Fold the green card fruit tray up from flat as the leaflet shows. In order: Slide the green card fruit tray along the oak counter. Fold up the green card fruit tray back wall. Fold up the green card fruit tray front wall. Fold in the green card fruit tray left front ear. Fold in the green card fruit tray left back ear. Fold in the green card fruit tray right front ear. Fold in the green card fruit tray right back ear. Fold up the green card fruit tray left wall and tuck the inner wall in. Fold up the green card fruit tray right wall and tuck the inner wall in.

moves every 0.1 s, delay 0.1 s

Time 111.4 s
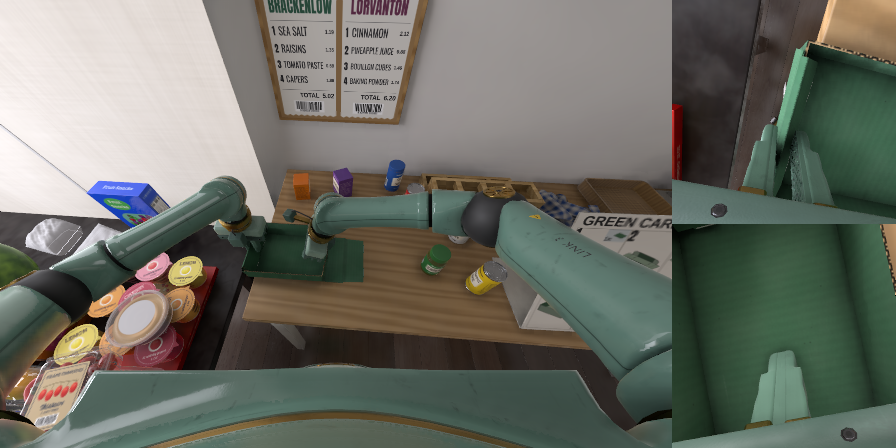C554 R479646328463593504507498600000e564569305 L444640331499600500600501495013e396583276 E500554

L499507499
L499507499499500499494
L499507499
L500507499499499500495
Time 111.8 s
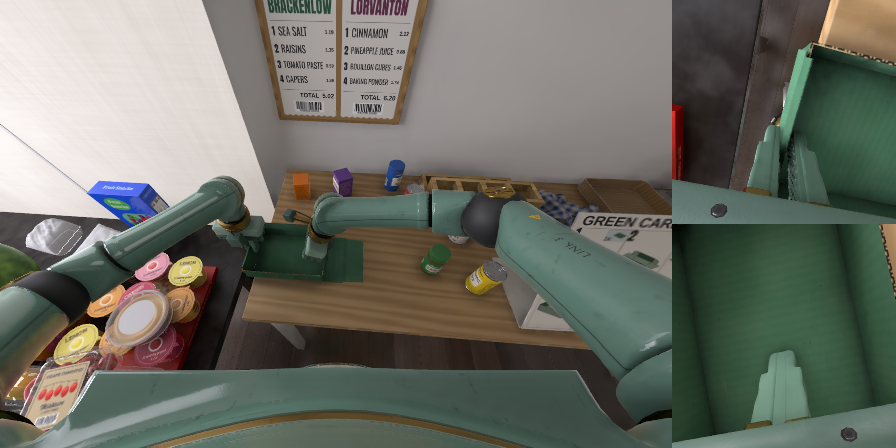C554 R479647328463593504507498600000e564569305 L443640331499600500600501494008e396583276 E500554

hold
hold
L501507499500500502503
L500507499500500505500
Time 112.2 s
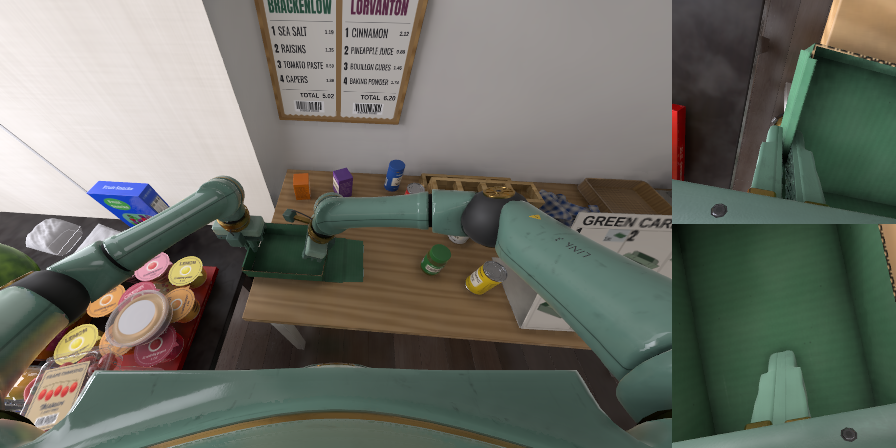C554 R479646328463593504507498600000e564569305 L443640331498600500600502494005e396583276 E500554

L500509499500500506500
L499511500500499506497
L499513500499500505500
L499515499499500503500
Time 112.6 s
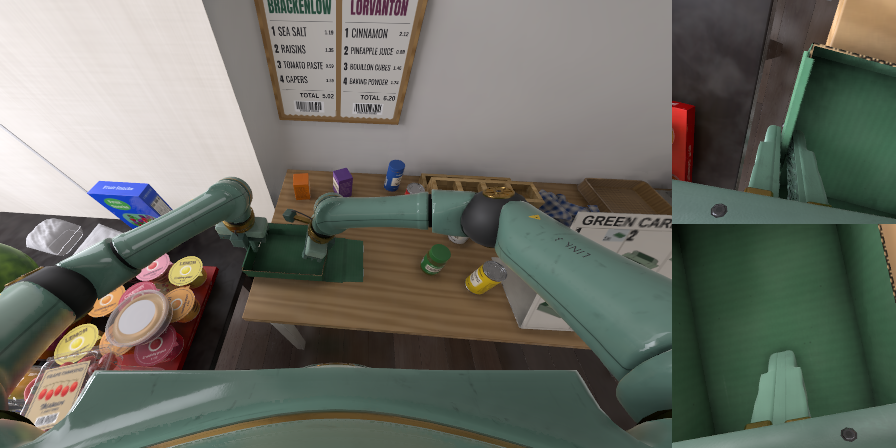C554 R479647328463593504507498600000e564570305 L443640332489599501599511494007e398583279 E500554

L499516499
L499518499499499502500
hold
hold
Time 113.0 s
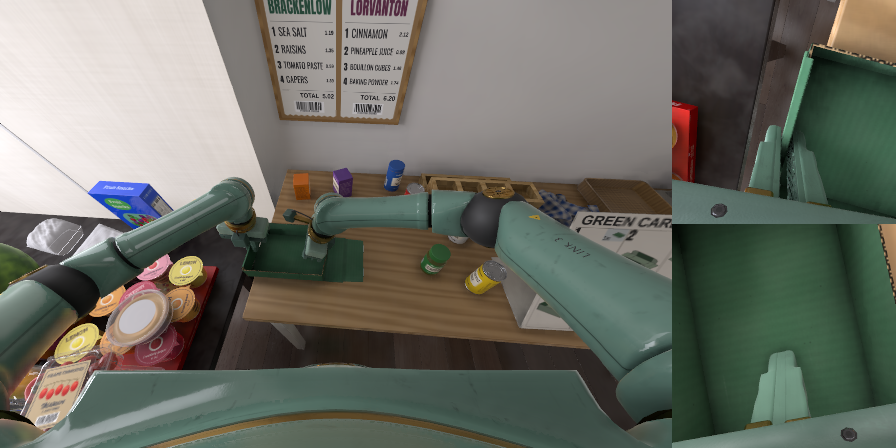C554 R479647328463593505507498600000e564570305 L443640332488599501599512494008e398583279 E500554

L501514499498499499508
L503511499498499497514
L504505499499500495500
L502494500500500494494
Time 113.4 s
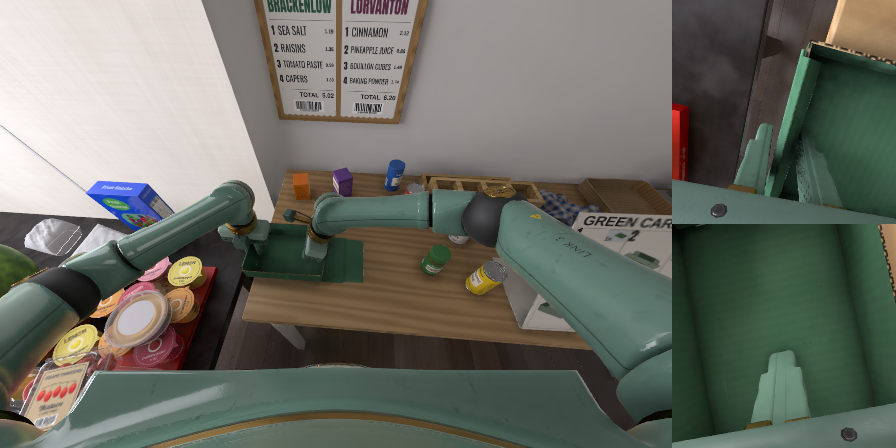C554 R479646327463593504507499600000e564569304 L444642330493600500600507494022e398584277 E500554

L501495500500500494500
L502498501499500496500
L502499500499500498500
L501500500500500499500
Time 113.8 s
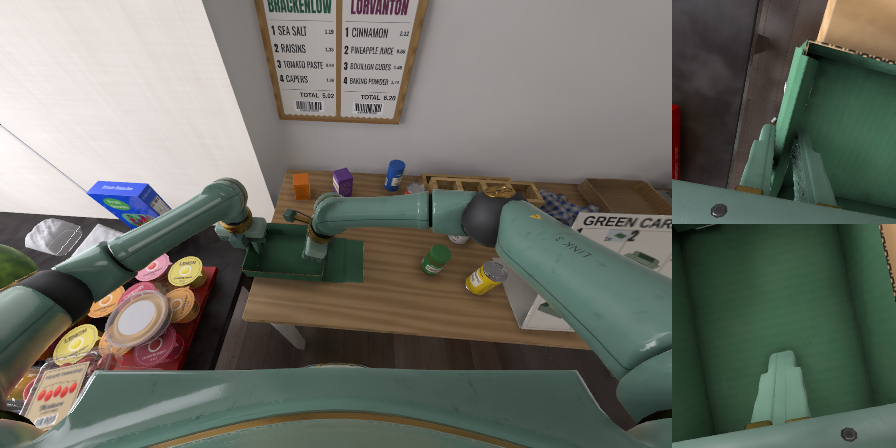C554 R479646327463593504507499600000e564569304 L444641330499600499600501494016e396583276 E500554

L501500500
hold
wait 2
L499501500
L497502500
